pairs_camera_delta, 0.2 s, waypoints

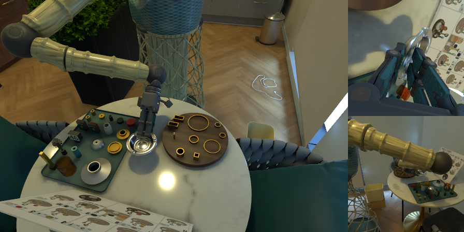R -111 60 779, -17 98 -13, -15 -16 -98, 16. Camera 1431, -3 -69 -72

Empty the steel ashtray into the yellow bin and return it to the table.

position x=+1 y=+28 z=+29 rotation rx=-0.1 ry=-0.1 rz=-0.1 grip=-8
